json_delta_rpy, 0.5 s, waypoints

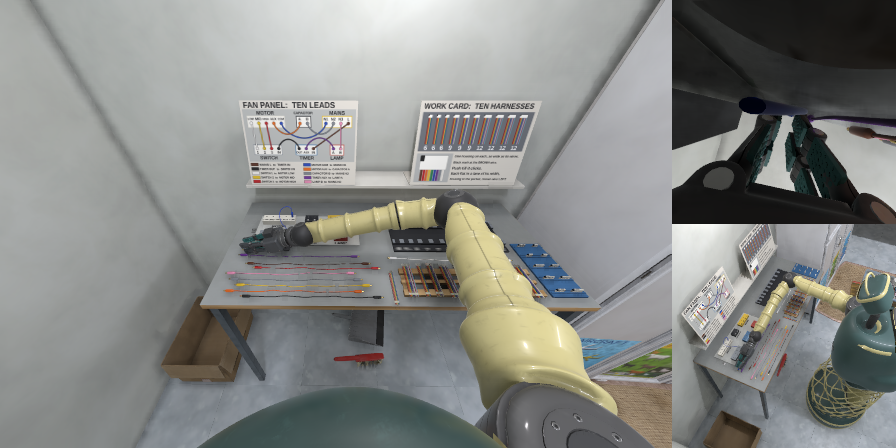R 803 103 29, 38 87 -32, -92 40 0, 16. Base. Head -18 40. Camera 131 -27 638, 73 -24 -64, -31 -95 0

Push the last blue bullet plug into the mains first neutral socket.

{"arm": {"position": {"x": -0.1, "y": 0.1, "z": -2.4}, "rotation": {"roll": -0.2, "pitch": 0.4, "yaw": 0.0}, "grip": 0.00}}
